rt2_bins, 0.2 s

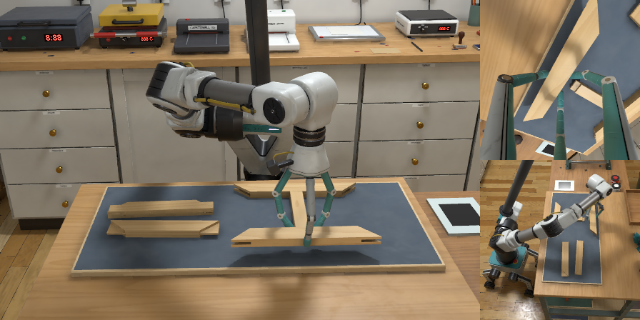R 672 140 58, 0 0 -100, -99 -17 0, 47, tips 0 -33 199, 23 15 199, -24 15 199. Camera 1639 150 692, -89 -13 -44, -14 99 -1

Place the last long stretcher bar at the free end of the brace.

0 128 128 115 128 128 128 209 128 128 128 128 128 128 128 128 128
